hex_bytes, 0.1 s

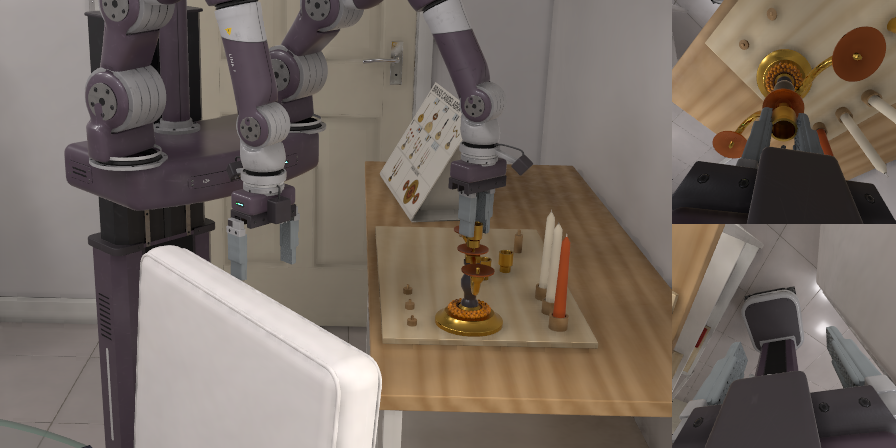R -105 555 1459, 0 100 0, -70 0 -71, 94. L 255 555 1654, 0 100 0, 79 0 61, 28. Base. Camera 751, 1 32 95, 100 -2 0

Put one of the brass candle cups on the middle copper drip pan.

8008008008008008000008017FF823800800800FFF800800800
